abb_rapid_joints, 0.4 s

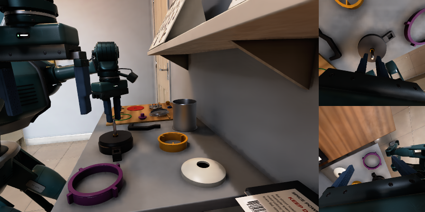R joints 152 78 -120 110 -67 115 136, 331 -394 219, 0 0 -100, -98 21 0, 110. L joints 99 -4 -84 79 -82 97 -140, 399 -111 107, 0 -1 -100, -70 -71 1, 24. Torso joints 271. Base. Camera 466 -706 286, 14 96 -25, 99 -16 -4
T_ROB_R: MoveAbsJ [152.0,77.8,-119.9,109.8,-67.2,114.9,135.7], vmax, fine, tool0;
T_ROB_R: g_MoveTo 110.0;
T_ROB_L: MoveAbsJ [98.8,-4.5,-83.7,79.5,-82.2,96.8,-139.6], vmax, fine, tool0;
T_ROB_L: g_MoveTo 23.9;
Set_torso [270.7];
Set_base [0.0,0.0,0.0];

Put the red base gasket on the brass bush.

T_ROB_L: MoveAbsJ [100.1,4.4,-82.3,86.7,-80.3,98.6,-131.0], vmax, fine, tool0;
T_ROB_L: g_MoveTo 64.0;
